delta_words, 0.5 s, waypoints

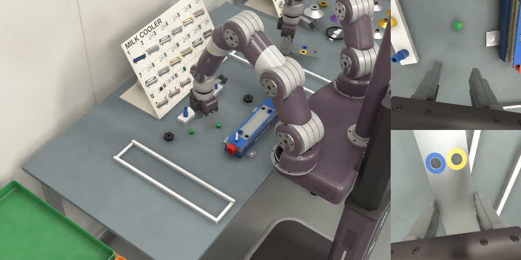R 354 1373 1720, 0 100 1, -30 1 -95, 58. L 30 1367 1313, 1 100 0, 56 0 -83, 48. Base. Camera 1445, 0 73 68, 100 0 0

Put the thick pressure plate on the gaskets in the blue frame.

R left 55 up 31 near 146 tipnear 1 ccw 27 close 9 L left 118 down 20 near 11 cw 11 tipleft 1 B500500500
